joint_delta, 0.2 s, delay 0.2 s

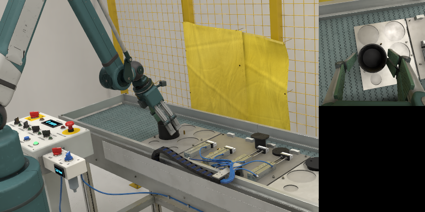R joints 37 37 157 -9 67 -159, 636 -508 53, 23 -35 -91, -83 -56 0, 108. Torso joints 207. Camera -1254 -676 753, 95 10 -31, 6 -99 -12

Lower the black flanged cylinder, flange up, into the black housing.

R500479484501500503500
